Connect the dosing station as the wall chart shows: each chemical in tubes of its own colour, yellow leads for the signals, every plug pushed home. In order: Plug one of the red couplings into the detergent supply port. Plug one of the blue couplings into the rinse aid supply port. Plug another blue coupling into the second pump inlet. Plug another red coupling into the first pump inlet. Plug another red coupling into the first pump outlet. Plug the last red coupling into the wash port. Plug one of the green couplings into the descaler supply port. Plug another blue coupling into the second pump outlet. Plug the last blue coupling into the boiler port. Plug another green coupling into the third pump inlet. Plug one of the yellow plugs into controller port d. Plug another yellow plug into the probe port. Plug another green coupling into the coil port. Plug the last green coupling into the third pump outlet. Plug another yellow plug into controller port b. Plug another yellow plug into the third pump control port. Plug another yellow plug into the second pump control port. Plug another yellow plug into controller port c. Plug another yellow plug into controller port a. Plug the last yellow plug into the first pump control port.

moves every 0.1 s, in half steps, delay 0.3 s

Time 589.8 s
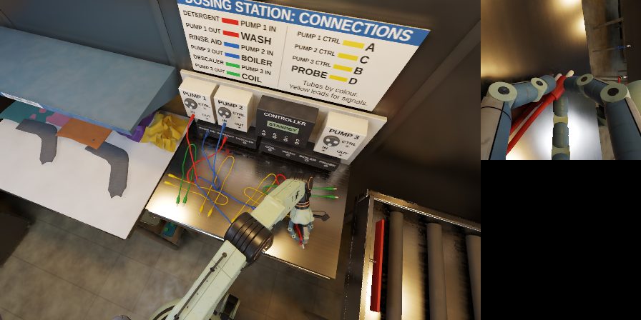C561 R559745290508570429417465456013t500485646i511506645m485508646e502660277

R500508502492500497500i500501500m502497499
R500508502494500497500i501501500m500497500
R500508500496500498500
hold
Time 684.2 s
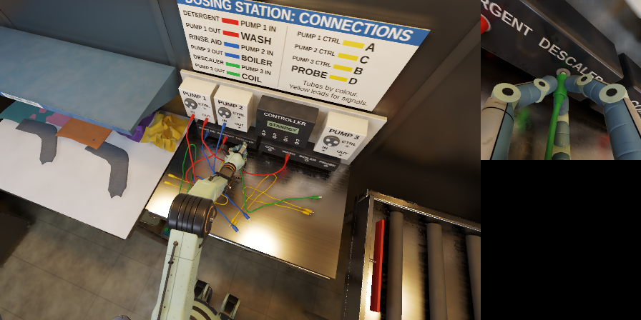C561 R499737396537531588593489465010t500488646i511506646m488508647e466648289

hold
R500502502
R501502506t500524485i472484478m529482477
R503500508t500526482i469482473m532480472
R505500512t500529480i466480469m535479468
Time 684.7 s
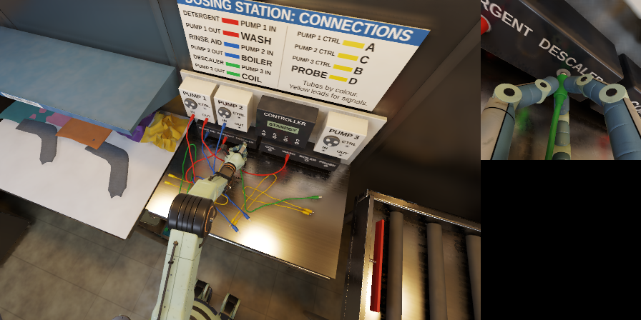C561 R499737396536531588593489465009t500489646i511506646m488508646e466648289

R505500516t500530479i465480468m536478466
R505500516
R507502517
R507502517
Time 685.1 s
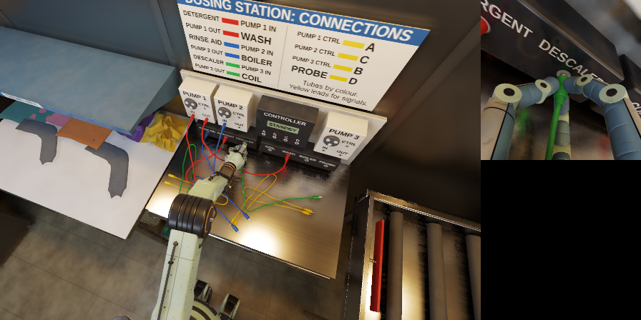C561 R499737397536531588593489465008t500489646i510506645m488508646e466649289

R505502514
hold
hold
R503502506t500527481i468481471m534479470
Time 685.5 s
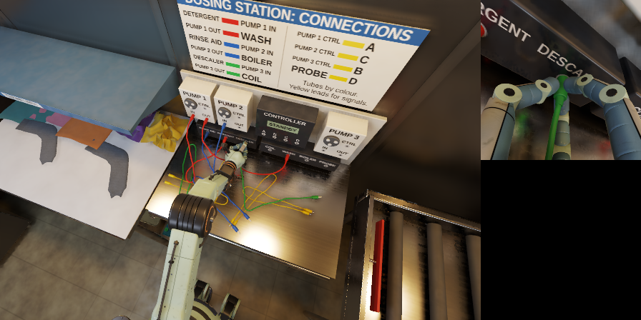C561 R499737398537531588593489465008t500489646i510506645m488508646e466650290

R502502502t500522486i473484479m529482478
R502502500t500517491i480488486m522486485
R500502498t500512494i485491491m516490490
R500502496t500510495i488493493m513491492
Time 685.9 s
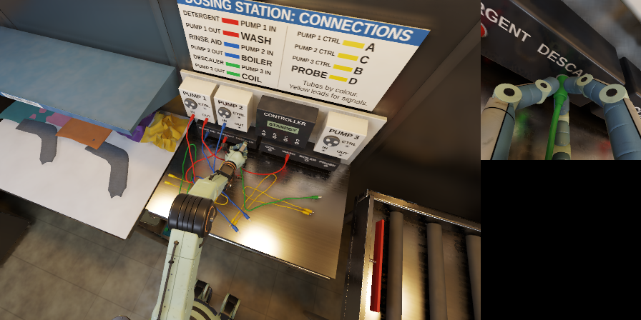C561 R499737398537531588593489465008t500489646i510506645m488508646e466650290

R501502494t500508496i490494495m511493494
Rt500507497i491495496m509494495
R500502496500500500500t500507497i492496496m508495496
Rt500506497i493497496m507495496
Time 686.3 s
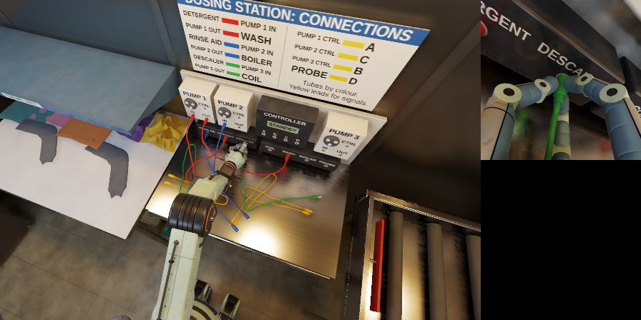C561 R499737398537531588593489465010t500488647i511506646m488508646e466649290

Ri494497497
R500500496t500506498m506496497
R503494494t500503498i497499498m503497498
R505488490t500497499i502502499m498500499
R507478487502502500500t500493499i505504500m495502499
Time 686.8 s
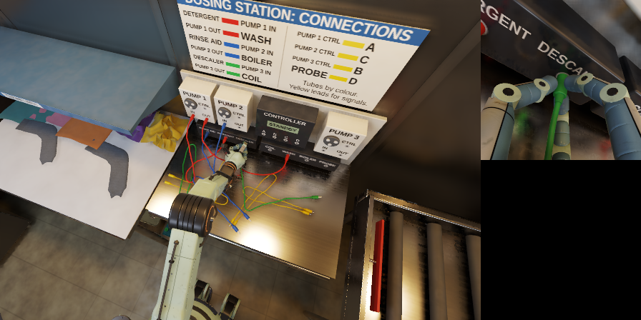C561 R499737398536531588593489465011t500487647i512506646m488508647e466649290

R510466481i507505501m495503499
R511456469500502500500t500496499i505503501m496503500
R512448457500506500500t500499500m498501500
R509446447502514502500
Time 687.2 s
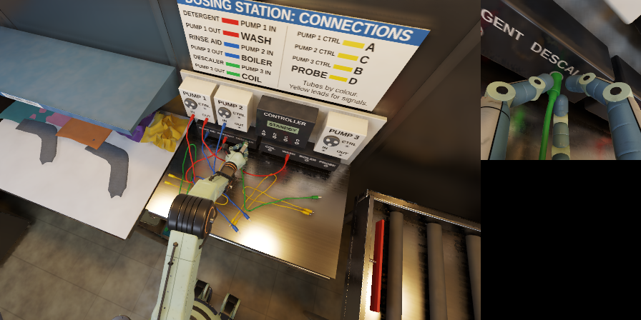C561 R500734396537530588593489465019t500481647i514508646m485509646e466647288

R505452442504522504500
R501458436503530508500
R498458430503534508500
R495462421503536508500
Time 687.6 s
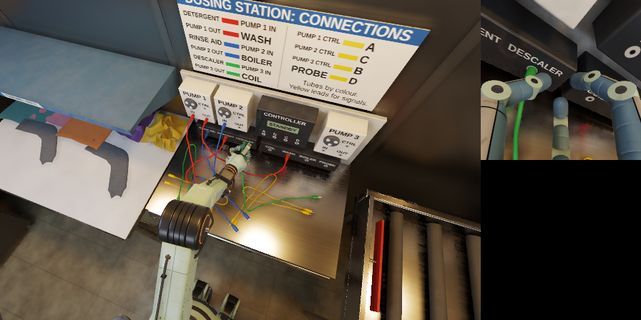C561 R503723385543530585590491458025t500479646i518510646m482510646e465636280

R495468417501536508500
R493474415499534508500
R493480413497532508500
R492484411495532508500
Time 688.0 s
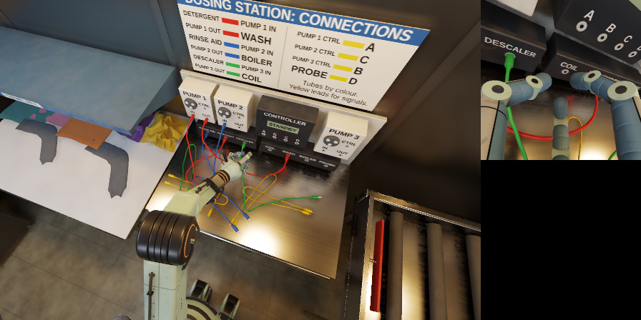C561 R502714369560531574578497437025t500480646i518510646m482510646e459626271

R490488411493534509500
R488496411493534509500
R485504412491534509500
R485510414489534511500
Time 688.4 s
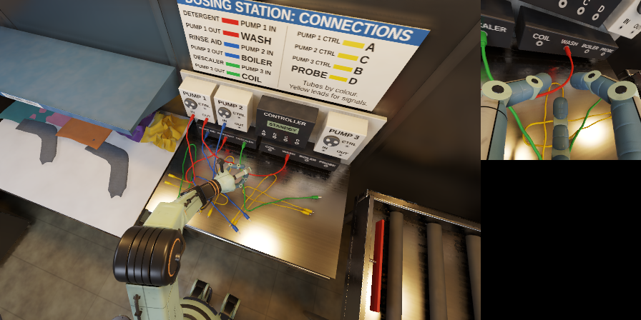C561 R501710349574536557561500421025t500480646i518510646m482510646e454618262

R485514418487534511500
R484520428487534511500
R483524436487534513500
R485528444485532513500
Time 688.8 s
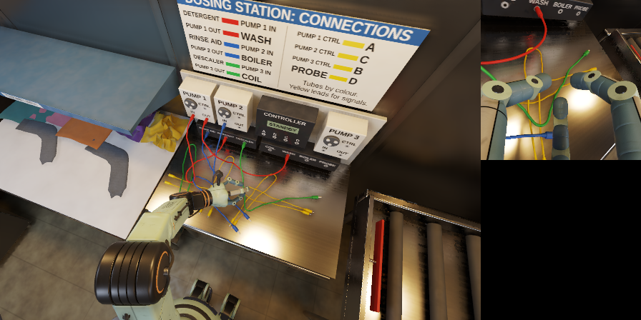C561 R498711329582545536541499409025t500480646i518510646m482510646e451614254

R486530453485532513500
R487532459485532513500
R487532467487532513500
R488534473487532513500
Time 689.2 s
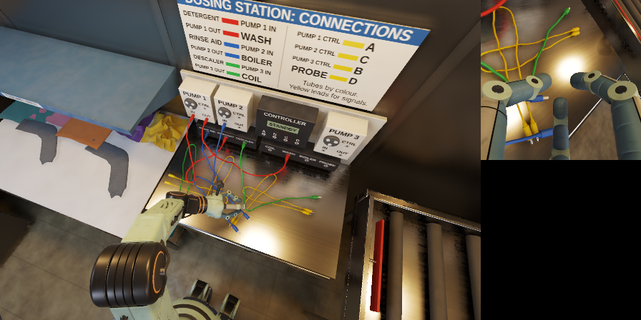C561 R495717315583555511518492402025t500480646i518510646m482510646e450613254

R492534477487532513500
R494534481489532513500
R493534485491532513500
R493532487493532513500
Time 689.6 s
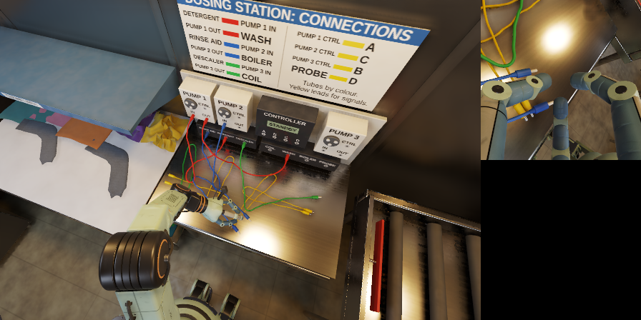C561 R492724307577562486496483402025t500480646i518510646m482510646e450617259

R497530490493532515500
R499528492493530515500
R498530496495528514500
R498528498495522512500
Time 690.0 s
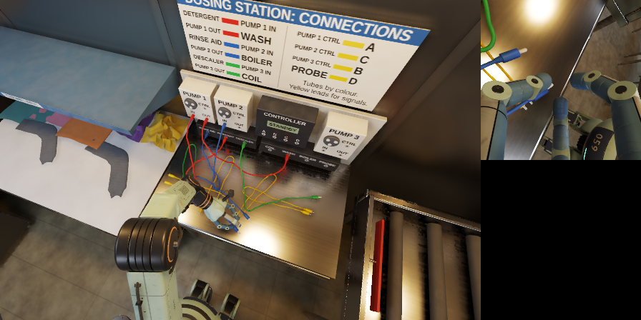C561 R490731303564568464475475407025t500480646i518510646m482510646e452622267

R498526498495516510500
R498526498496510506500
R500526500496504502500
R500516500496500500500
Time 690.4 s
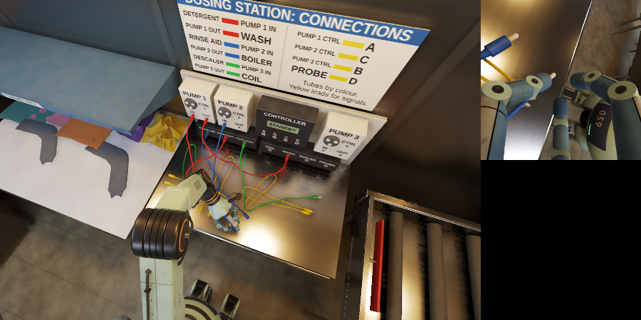C561 R490738301549572450460468414025t500480646i518510646m482510646e455628273

hold
R500500500
hold
R500502502
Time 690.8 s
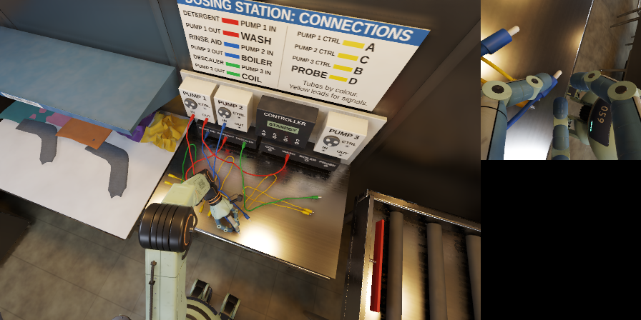C561 R489742301546571447458464416025t500480646i518510646m482510646e457632278

R500510502
R502518504
R502520504
R500516504
R500512502502498500500
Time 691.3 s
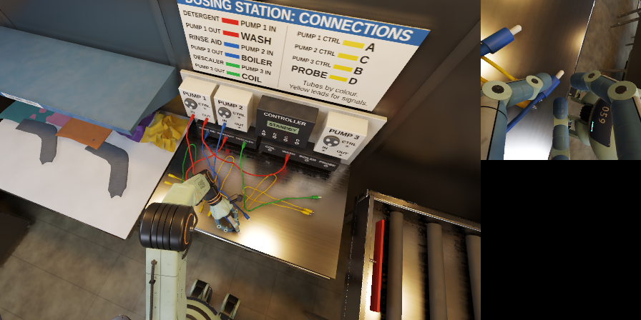C561 R489743301547571447458464416025t500480646i518510646m482510646e457632278

R500508500
hold
R500502500
hold
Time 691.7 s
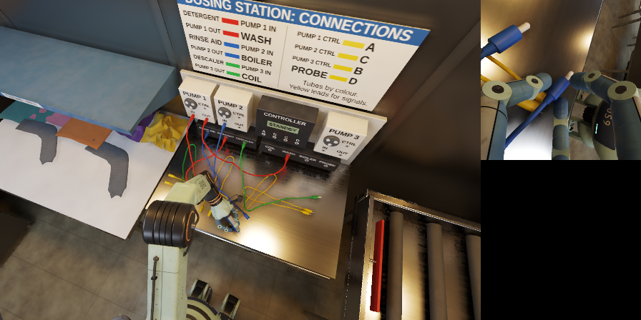C561 R490747302547571447459465416025t500480646i518510646m482510646e457635280

hold
Rt500505500i496498500m504498500
hold
R500502498t500505500i496498500
Rt500504500i496498500m504498500
R500502500t500501499i498499499m502499499
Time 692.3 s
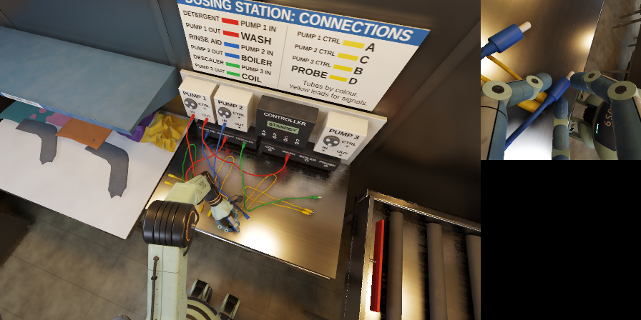C561 R490747302547571448459465416024t500481646i517510646m482510646e457635280

Rt500504498i495497497m506496497
Rt500506497i493496496m507495496
Ri495497497
Rt500506497m506494496
